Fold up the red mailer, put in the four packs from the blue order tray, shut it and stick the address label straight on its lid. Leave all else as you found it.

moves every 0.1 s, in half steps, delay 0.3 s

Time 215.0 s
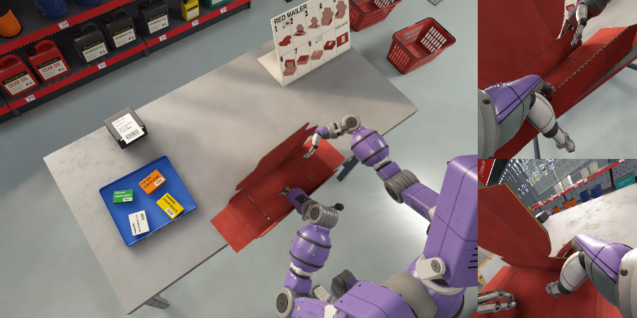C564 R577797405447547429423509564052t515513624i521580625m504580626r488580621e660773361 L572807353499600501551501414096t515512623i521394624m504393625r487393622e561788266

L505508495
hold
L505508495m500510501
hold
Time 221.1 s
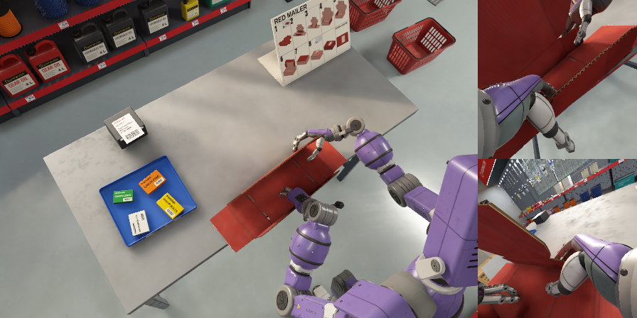C564 R580797402447547429423509564052t515513624i521580625m504581625r488581622e664776358 L573806352502600496550496414096t515512623i521394624m504393625r487393622e561788267

hold
hold
Lm500501500
hold
hold
L500502500m500501501
hold
hold
hold
hold
hold
Rr499499500
hold
hold
hold
Lm499501500
Rr501499500
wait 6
Rr500499499
hold
Lm500501500
hold
hold
R504500497r499500501 Lm500501501
R505500495
R507502495498498500500
R507502495m500499500
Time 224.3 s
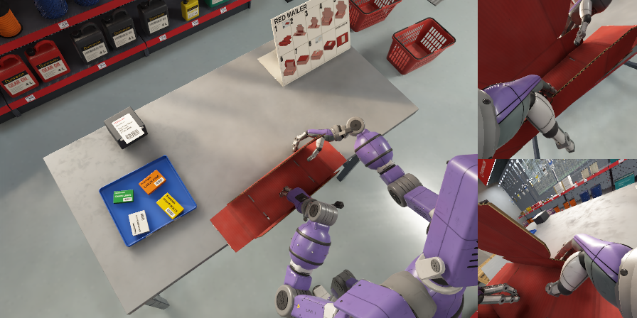C564 R580797402447547429423509564052t515513624i521580625m504581625r488581621e664776358 L573806352502600496550496414096t515512623i521394624m504394625r487393622e561788267

R505502493
R505502493r501498500
Rm500498500 Lm500499500
hold
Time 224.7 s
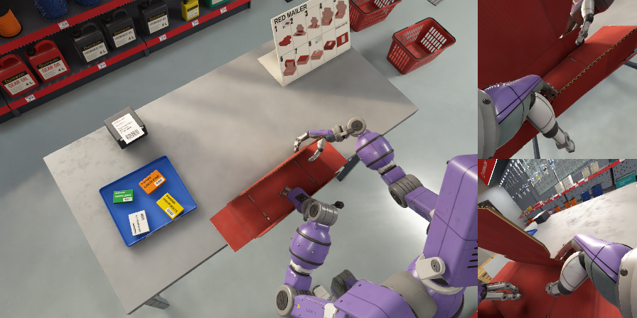C564 R582797401447546429423509563052t515513624i521580625m504581625r487582622e665777358 L573806352502600496550496414096t515512623i521394624m504395626r487393622e561788267

Rr500498500 L500502500m500498500
hold
Rr500498500 Lm500497500
hold
hold
Rr500497500
Lm500497499
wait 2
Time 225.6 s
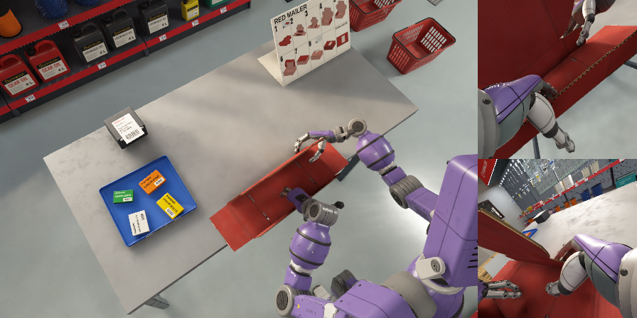C564 R582797400447546429423509563052t515513624i521580625m504580625r487581622e666777357 L573806352502600496550496414096t515512623i521394624m504395626r487393622e561788267

Rm500501500 Lm500498500
Rr501499499
hold
Rr500500499 Lm500499500
hold
Lm501500500
Rr500500501 L500502500
Lm500501500
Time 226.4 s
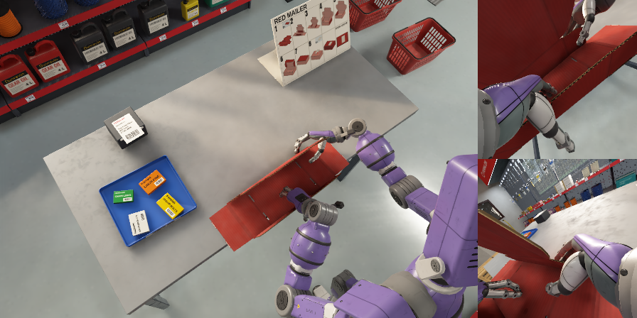C564 R582797400447546429423509563052t515513624i521580625m504581625r488580621e666777357 L573806352502600496550495414096t515512623i521394624m504392625r487393622e561788268

hold
L500504500m500501501
hold
R500500500 L500502500m500501501
hold
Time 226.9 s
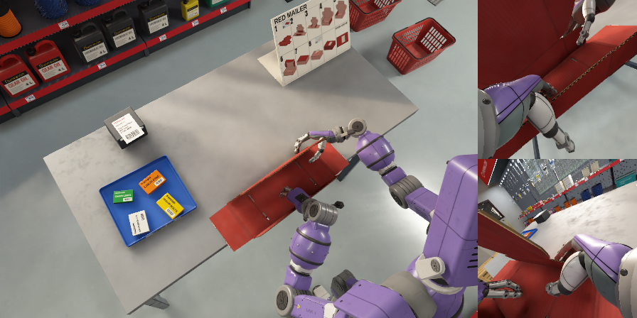C564 R582797400447546429423509563052t515513624i521580625m504581625r488581622e666777357 L573806352502600496550496414096t515512623i521394624m504393625r487393622e561788267

Lm500502500
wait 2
R501500504500502500500 L498500498498498498500
R502500510500504500500 L495498497
R507500517500506500500 L491496494498496500500m500502501
R510500520502508500500 L486494493500494500500
R513502522502510502500 L483494495500494500500
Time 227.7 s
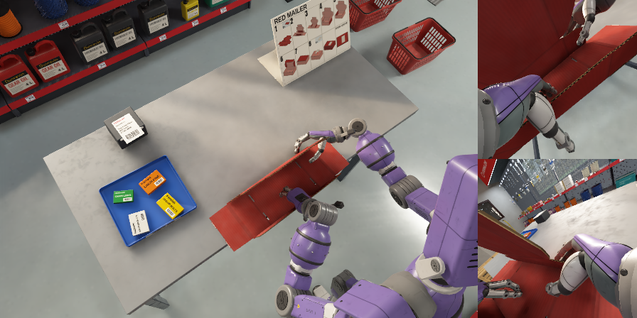C564 R582797400447546429423509563052t515513624i521580625m504581625r488581622e666777357 L573806352502600496551495414096t515512623i521394624m504393625r487393622e561788268

R516504519500510502500 L483496495m500499500
R518504519 L481500498
R520500516500502500500 L481500498
R520500516 L479502498
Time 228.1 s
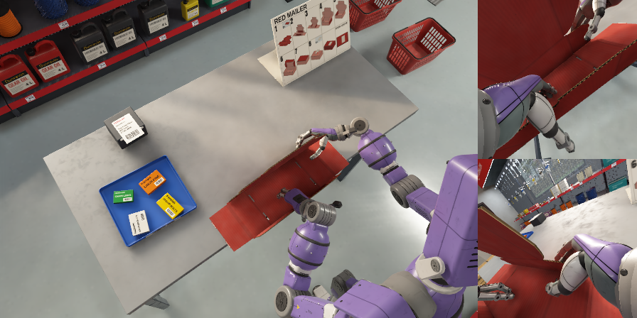C564 R584797404443547432427508567052t515513624i521580625m504581625r488580622e667777357 L570805351503600496554495416096t515512623i521394624m504395626r487393622e561787267

R521502514 L481502498
R517500513 L485504499
R512500510 L489502498
R507500507 L494502499
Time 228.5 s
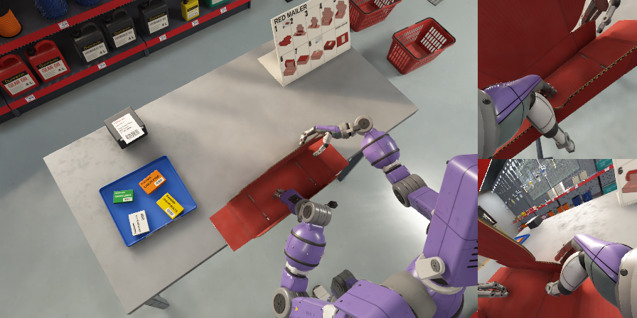C564 R588797408441546434428508569052t515513624i521580625m504581625r488580622e669776358 L566805350503600495554495416096t515512623i521394624m504394626r487393622e559787266

hold
L500502500
hold
hold
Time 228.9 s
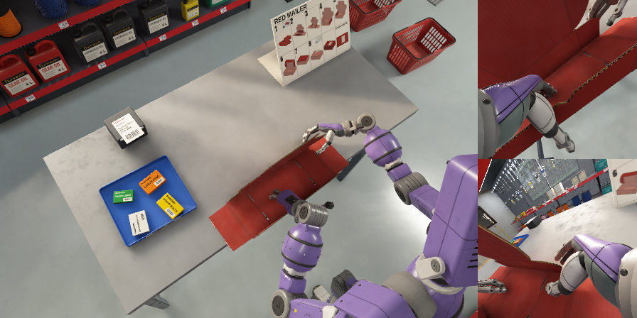C564 R591797410441546434428508569052t515513624i521580625m504581625r488580622e669775360 L564805350503600495554495416096t515512623i521394624m504394626r487393622e558786265

Lt499499500
hold
Lt500498500
hold
L500504500t500498500
L500510500t500497501
L500514500
L500516498
L500516498
L500518498
